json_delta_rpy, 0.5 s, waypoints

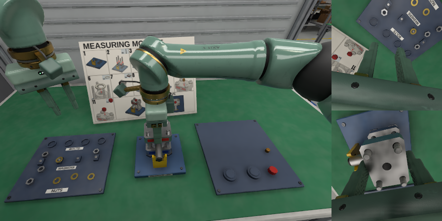R 477 24 95, 0 0 -100, 100 9 0, 60. L 480 255 182, 0 0 -100, -57 82 -1, 30. Base. Camera 184 0 434, 75 0 -67, 0 -100 0

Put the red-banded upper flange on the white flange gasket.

{"right": {"position": {"x": -0.7, "y": 0.4, "z": 0.2}, "rotation": {"roll": 0.1, "pitch": 0.0, "yaw": 0.0}, "grip": 0.68}, "left": {"position": {"x": -0.5, "y": 0.0, "z": 0.4}}, "base": {"forward": -0.1, "left": 0.0, "turn_left": 0.0}}
